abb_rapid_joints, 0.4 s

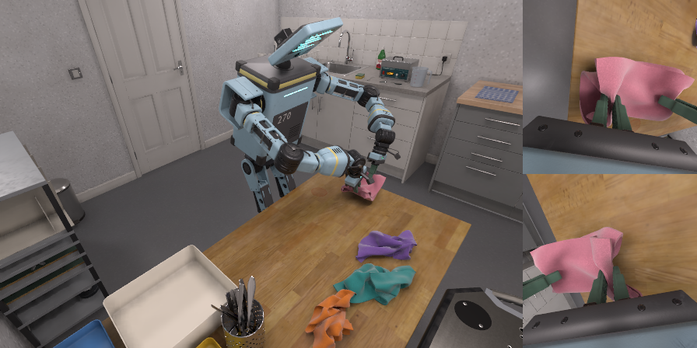R joints 80 13 -92 77 79 -59 64, 471 45 836, 0 37 -93, 0 -93 -37, 12. L joints 81 46 -94 92 90 -55 42, 470 190 836, 0 -38 -93, 0 -93 38, 9. Torso joints 492. Base. Camera 941 -1040 1651, -60 58 -54, 71 70 -4
T_ROB_R: MoveAbsJ [80.1,12.8,-91.6,77.3,78.7,-58.9,63.5], vmax, fine, tool0;
T_ROB_R: g_MoveTo 11.9;
T_ROB_L: MoveAbsJ [81.4,45.6,-93.7,91.8,90.3,-55.2,41.6], vmax, fine, tool0;
T_ROB_L: g_MoveTo 9.4;
Set_torso [492.0];
Set_base [0.0,0.0,0.0];

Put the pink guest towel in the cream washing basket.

T_ROB_R: MoveAbsJ [78.5,6.8,-91.6,70.6,77.7,-58.0,62.9], vmax, fine, tool0;
T_ROB_R: g_MoveTo 6.3;
T_ROB_L: MoveAbsJ [79.3,48.5,-92.7,89.5,92.3,-54.9,35.3], vmax, fine, tool0;
T_ROB_L: g_MoveTo 5.6;
Set_base [0.0,0.1,0.0];
